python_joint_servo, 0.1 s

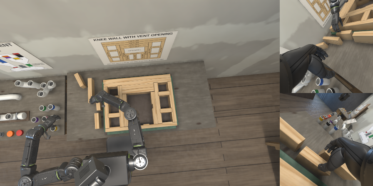R joints 83 0 -103 57 119 -48 -49, 529 142 129, -1 0 -100, -5 100 0, 48, tips 12 9 104, 18 70 106, 3 70 105, -10 70 103, -23 72 92. L joints 111 107 -106 119 98 -61 -18, 383 422 249, 0 -1 -100, -88 48 0, 48, tips 13 -9 104, 18 -70 105, 3 -69 105, -10 -70 102, -23 -72 92. Torso joints 738. Base. Camera 304 -232 1460, 20 -1 -98, -10 -100 0
right.servo_j([1.442, -0.006, -1.794, 0.996, 2.079, -0.831, -0.856])
right.gripper.move(0.048)
right.move_thumb(0.012, 0.009, 0.104)
right.move_index(0.018, 0.070, 0.106)
right.move_middle(0.003, 0.070, 0.105)
right.move_ring(-0.010, 0.070, 0.103)
right.move_little(-0.023, 0.072, 0.092)
left.servo_j([1.944, 1.872, -1.853, 2.076, 1.709, -1.070, -0.323])
left.gripper.move(0.048)
left.move_thumb(0.013, -0.009, 0.104)
left.move_index(0.018, -0.070, 0.105)
left.move_middle(0.003, -0.069, 0.105)
left.move_ring(-0.010, -0.070, 0.102)
left.move_little(-0.023, -0.072, 0.092)
torso.move(0.738)
base.move(0.000, 0.000, 0.000)

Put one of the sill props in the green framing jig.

right.servo_j([1.392, -0.025, -1.794, 0.953, 2.058, -0.810, -0.888])
right.gripper.move(0.049)
right.move_middle(0.004, 0.070, 0.106)
left.servo_j([1.944, 1.872, -1.854, 2.076, 1.710, -1.069, -0.324])
left.move_index(0.017, -0.070, 0.105)
left.move_middle(0.003, -0.070, 0.105)
left.move_ring(-0.010, -0.071, 0.102)
